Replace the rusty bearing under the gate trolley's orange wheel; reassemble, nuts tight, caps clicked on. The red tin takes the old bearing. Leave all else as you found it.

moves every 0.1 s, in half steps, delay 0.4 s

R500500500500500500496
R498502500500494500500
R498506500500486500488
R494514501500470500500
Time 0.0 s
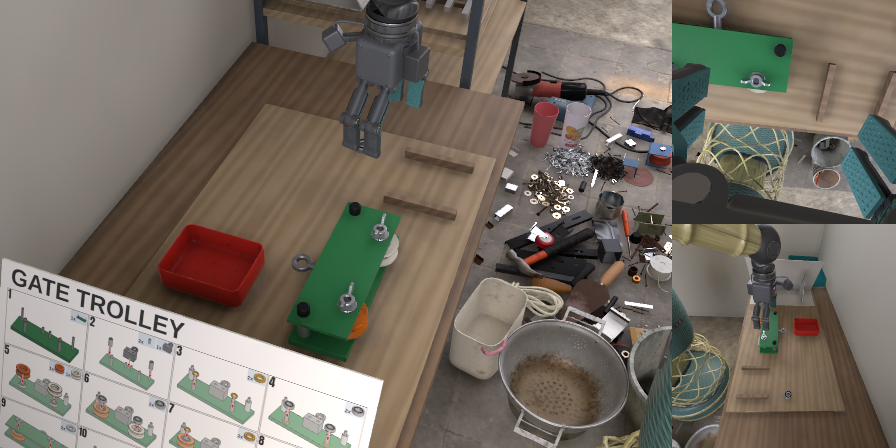C545 R518658452499600500550500587112e627561486

R490524502500450500487
R488532502500438500500e476540547
R488534502500432500487e475546551
R488534502500428500500e476548549
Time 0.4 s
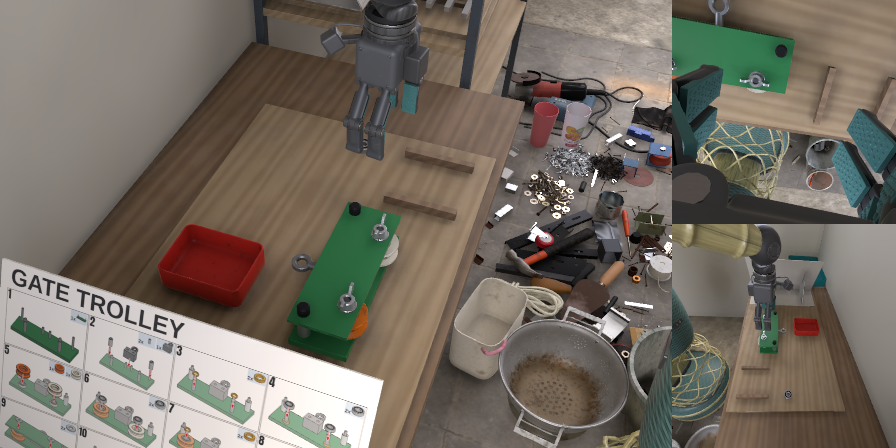C545 R518660452499600500539500592098e626563488

R488534502500428500487e476548545
R486534503500428500500e475546541
R488534502500428500487e477546539
R488534502500428500500e478548537
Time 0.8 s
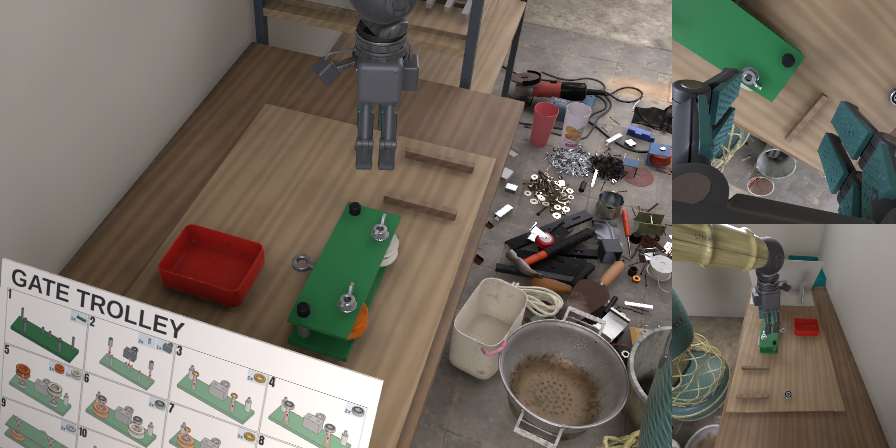C545 R515667453500600500489500599075e620572498

R488536502500428500489e478548535
R486534503500430500500e479544530
R488532502500434500496e481542528
R492524501500448500500
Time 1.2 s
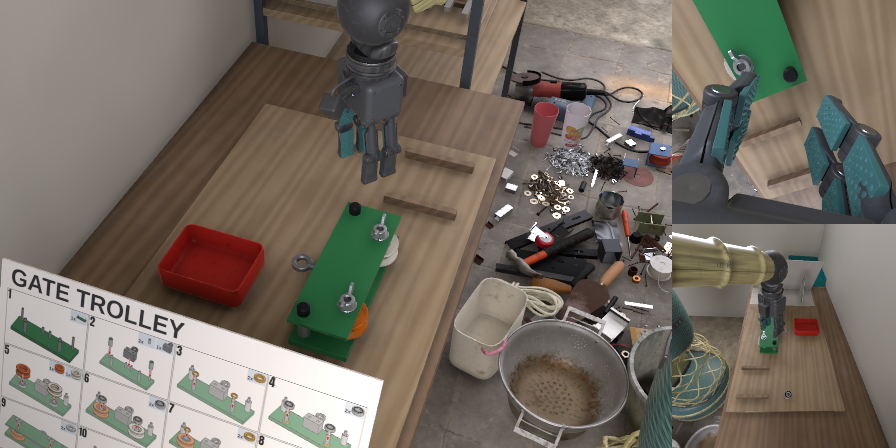C545 R512674454500600500439500579051e615583507

R494516501500466500500
R496508499500482502500
hold
R500500500500498500500
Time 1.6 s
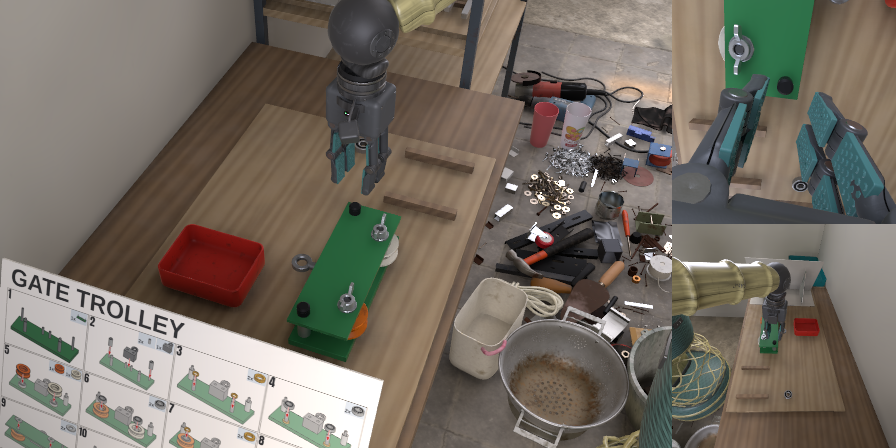C545 R510681455500600500409500542037e610592512

hold
hold
R502506498
R501518496500500500494
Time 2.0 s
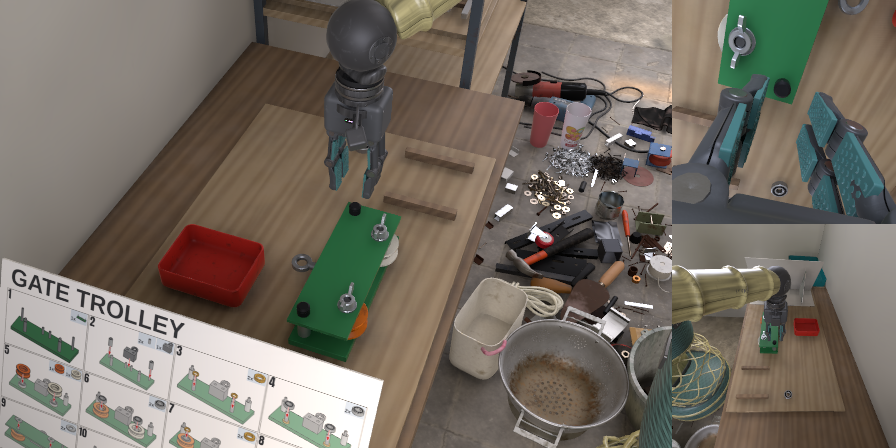C545 R509682455499600500406499534037e610593513

R501534494
R502550491500500498500e483520505
R503550493
R502540498
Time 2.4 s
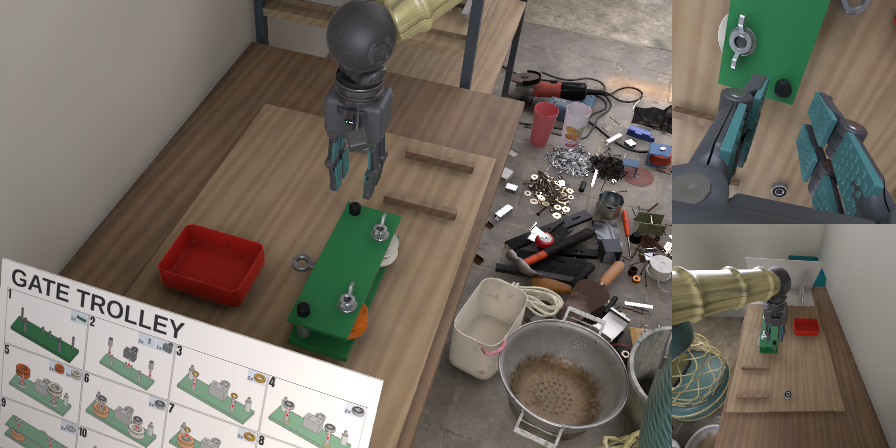C545 R509684454499600500406499534032e609593513

R500520500
R500506498
hold
R500500500500500500469
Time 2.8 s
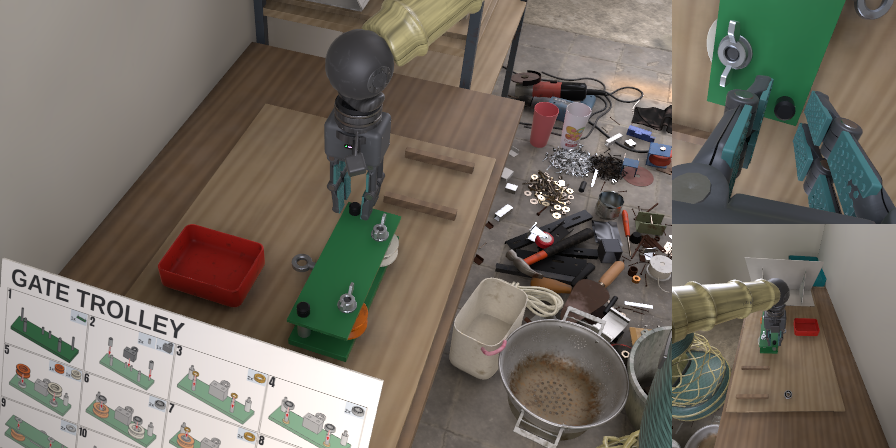C545 R510694453500600500406500534031e605597514

hold
hold
hold
hold
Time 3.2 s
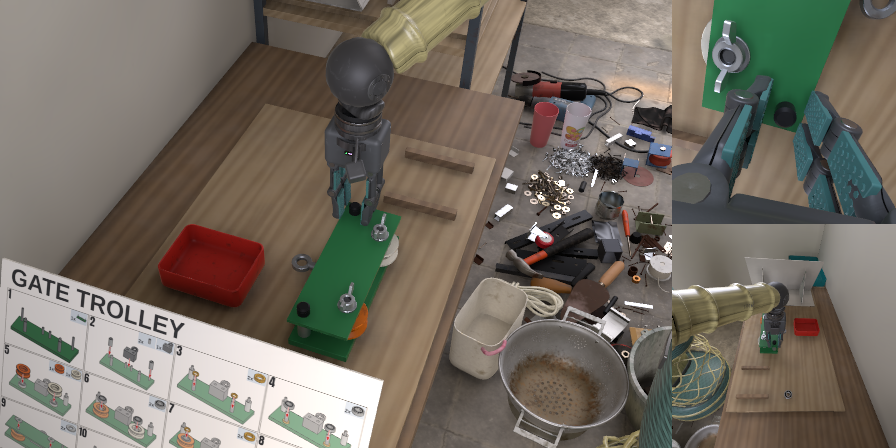C545 R510695453500600500406500534031e605597514

hold
R502478500
R502460500
R502464500
R500490500
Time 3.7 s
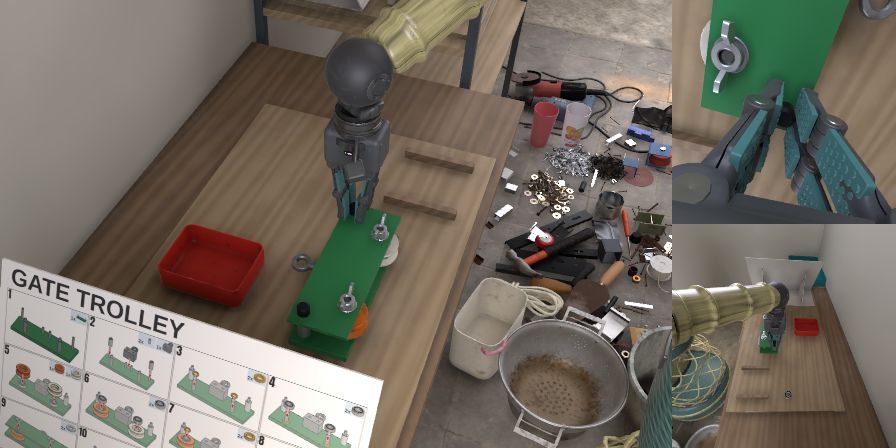C545 R509695453500600500406500534013e605597514

hold
hold
hold
hold
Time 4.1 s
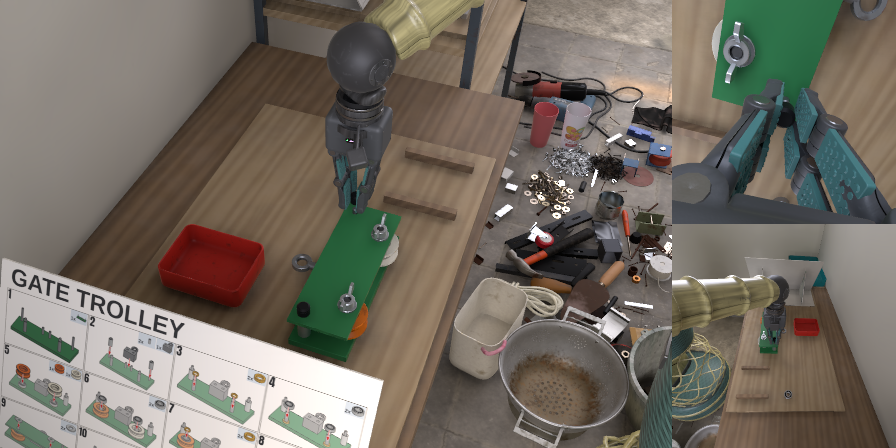C545 R510689453500600500406500534013e607595513

R504502513e508508513
R510506531e518514523
R516514554e532518533
R520524565
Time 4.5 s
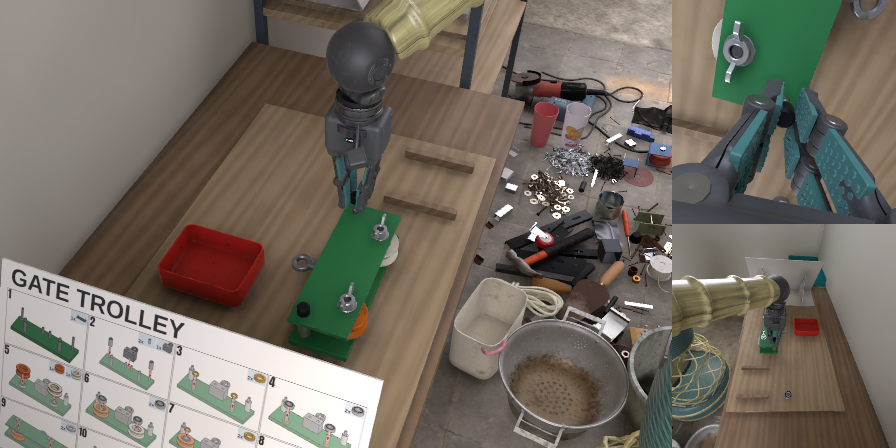C545 R510690453500600500406500534013e607595513

R515534550
R509544527
R501558508e488524510
R500566500e481528510
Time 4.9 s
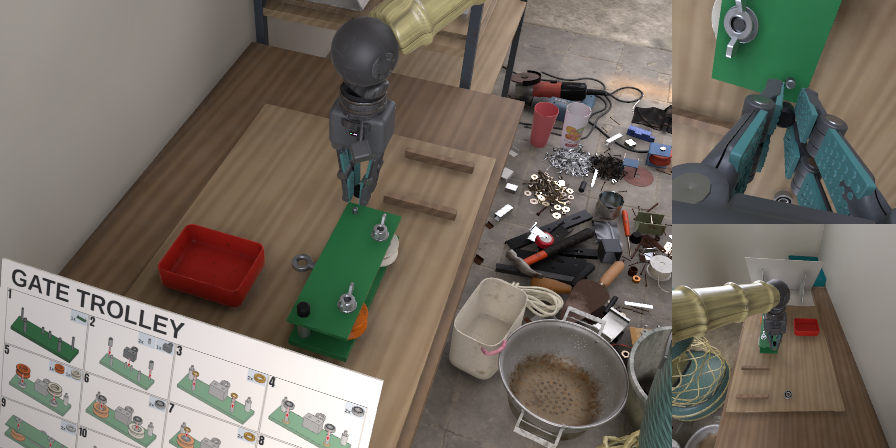C545 R512692462500600500406500534013e613599519

R500556500
R500534498
R502512498
hold
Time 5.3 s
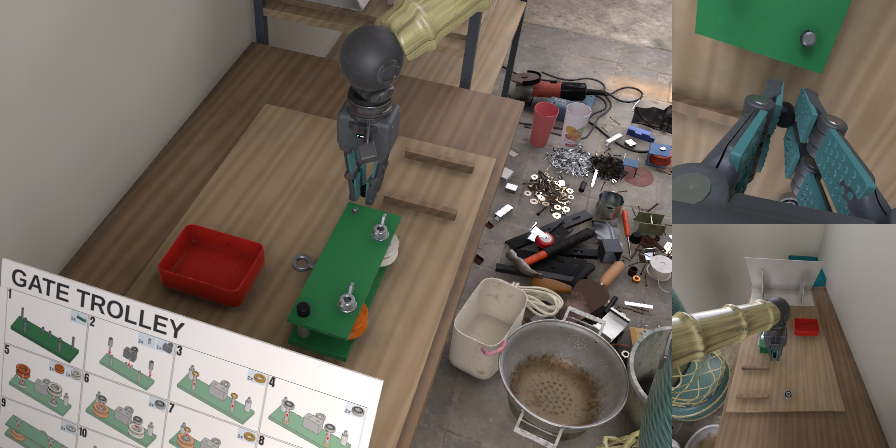C545 R514701467500600500406500534013e613602522

R500500500
hold
R500500498500500500512
hold
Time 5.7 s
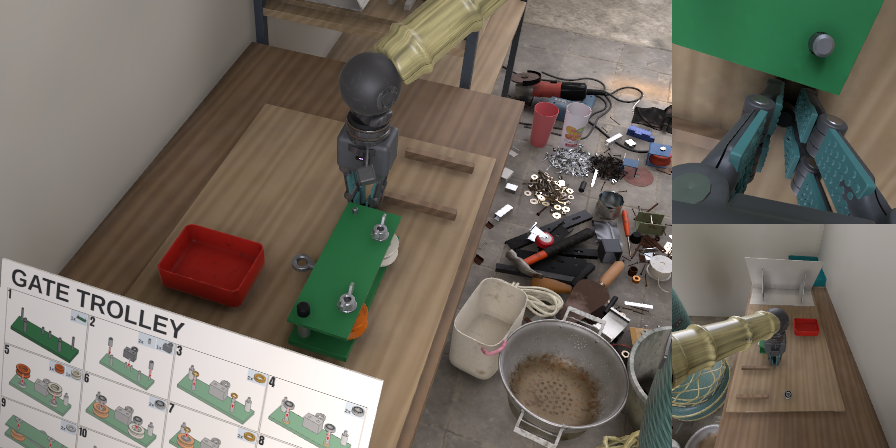C545 R514709467500600500406500534013e610605522

hold
hold
R500498500
R500486500
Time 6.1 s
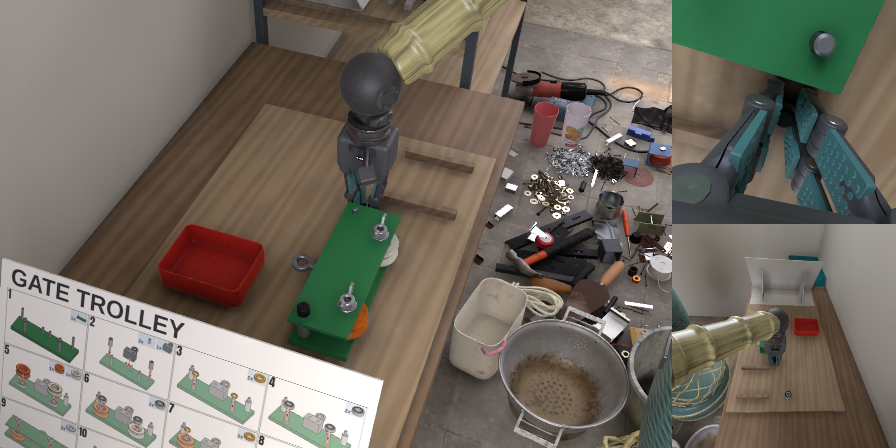C545 R514709467500600500406500534018e610605522

R500470500
R497444496
R496422491500500500503e519474492
R490416469e505470483
R482426446e484466468
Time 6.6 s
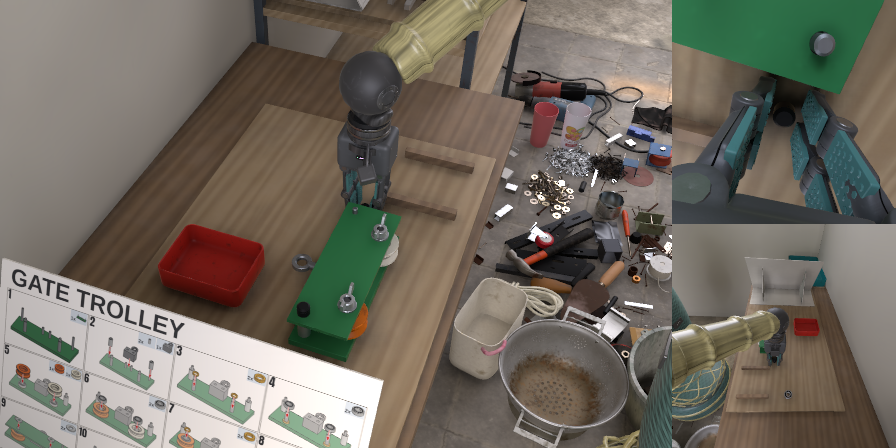C545 R514707467500600500406500534025e611604522

R472442424e465466456
R467460410500500500503e452472448
R467476407e445478445
R466484405e441484444
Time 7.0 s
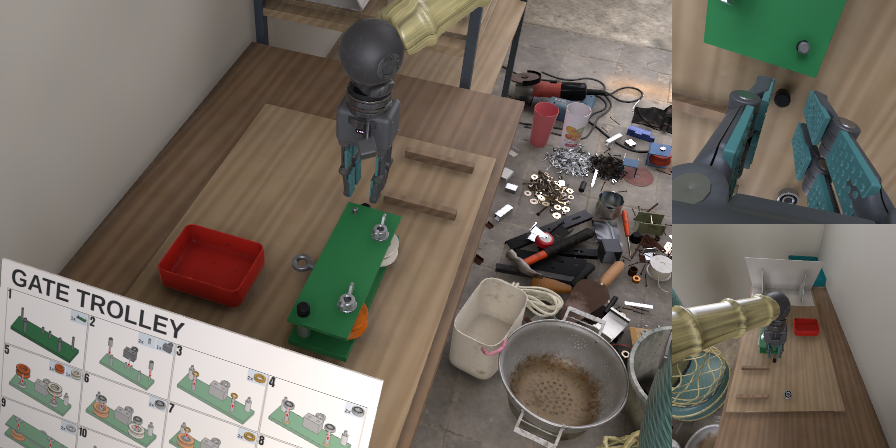C545 R513691463500600500406500534028e612597518

R468494402e440488442
R466498403500500500504e440490438
R466502403e440494438
R466504403e442496438
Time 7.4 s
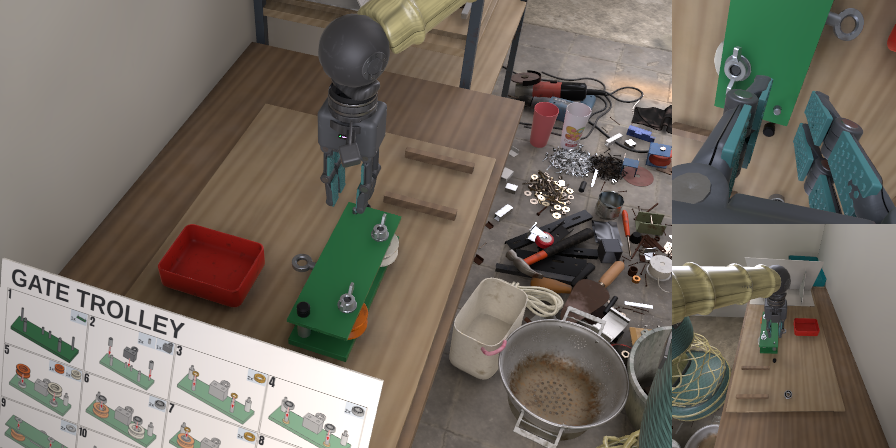C545 R506683443500600500406500533031e600592505

R469508408e446500439
R471510418e453502444
R481508439e466502459
R487504464
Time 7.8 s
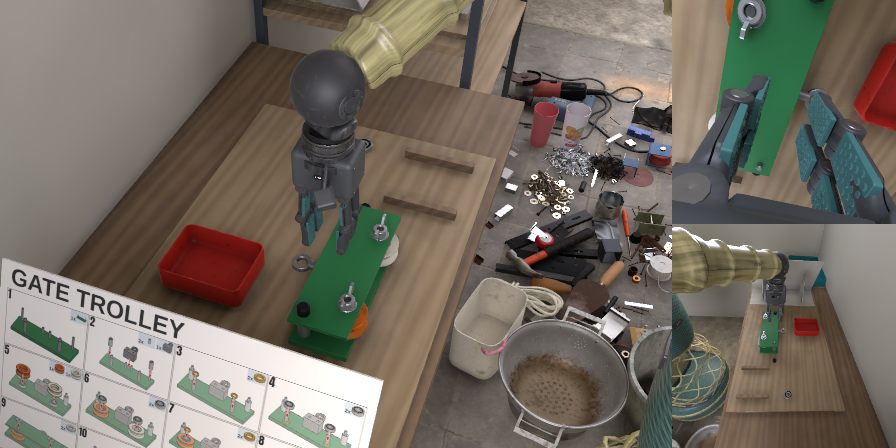C545 R499683425500600501406500534035e590590495

R495502485
hold
hold
hold
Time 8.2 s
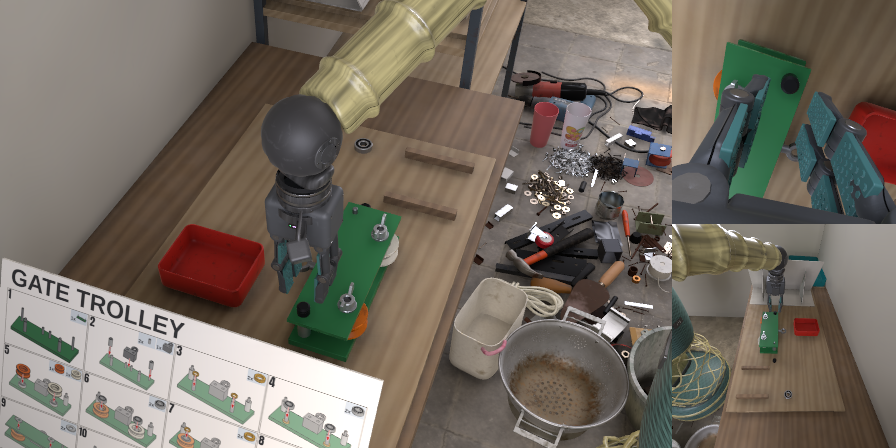C545 R493685406500600501406500533035e578590481

R500508500
R498520500500500500496
R498534500
R500540498
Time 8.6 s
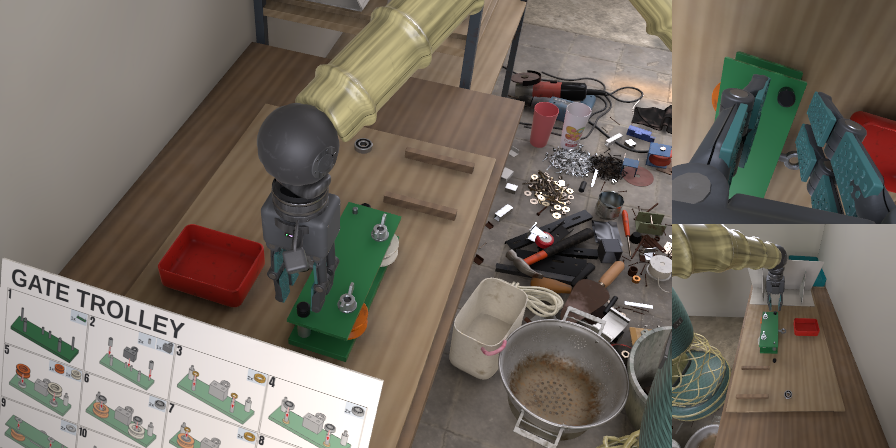C545 R492685405500600500406500533035e578590481

R500536498
R500524500e493514507
R500512502e498510509
hold
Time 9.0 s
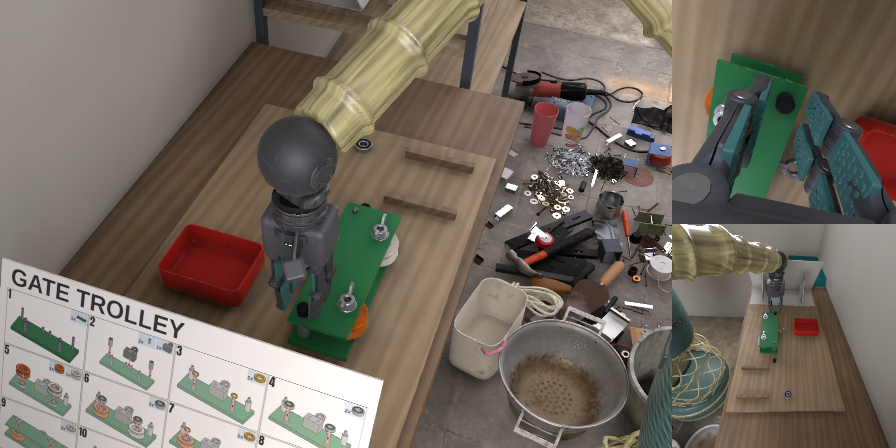C545 R492691405500600500406500534031e576592481

hold
R500500498500500500469
R500500500
hold
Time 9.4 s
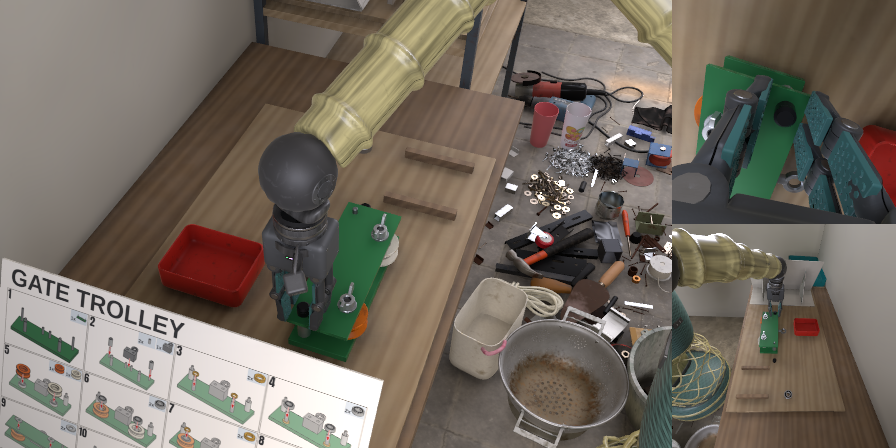C545 R492695405500600500406500533031e575594481

hold
hold
hold
R502478500500500500500
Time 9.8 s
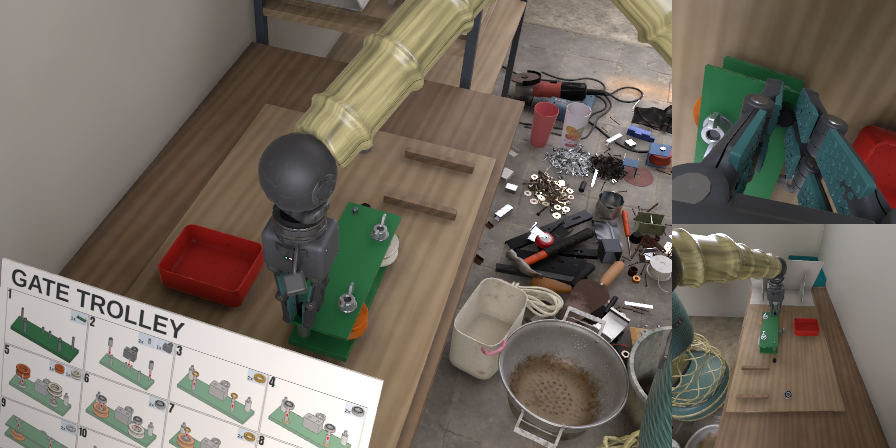C545 R492695405500600500406500533013e574594481

R502460500
R502464500
R500488500
hold
hold
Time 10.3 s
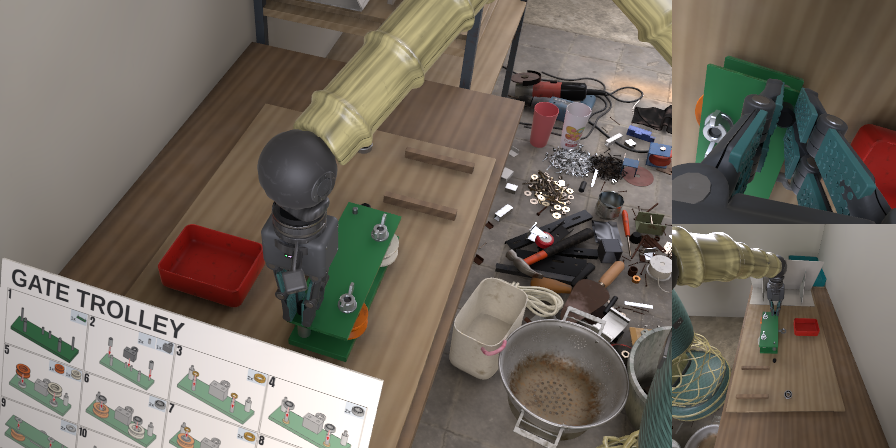C545 R492693405500600500406500533013e575594481

R495502485
R486506468
R478516447e466514461
R474524436e459518453
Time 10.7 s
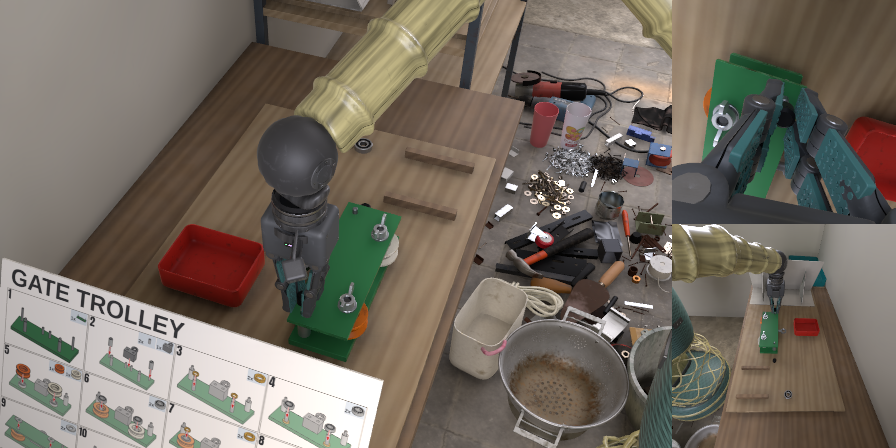C545 R492689405500600500406500533013e576592481

R481536453e465520464
R489544476
R499560492
R500566498
